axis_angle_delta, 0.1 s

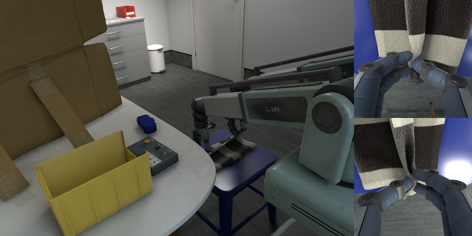R 636 -196 506, -1 0 -100, 100 -3 -1, 0, tips 0 -8 143, 12 7 145, -12 7 145. L 629 43 504, -1 0 -100, -100 4 1, 0, tips 0 7 143, 12 -9 146, -12 -8 145. Camera -89 664 1210, 72 -50 -48, -61 -79 -8

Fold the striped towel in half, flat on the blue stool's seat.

right position: 1.3 0.0 -2.5; rotation: -0.04 -1.00 0.07 0.3; thumb: 0.0 0.8 -0.4; index: 0.0 -0.7 -0.3; middle: 0.0 -0.5 -0.2
left position: 1.1 0.0 -2.4; rotation: -0.12 -0.99 -0.10 0.3; thumb: 0.0 -0.8 -0.4; index: 0.0 0.7 -0.3; middle: 0.0 0.7 -0.3
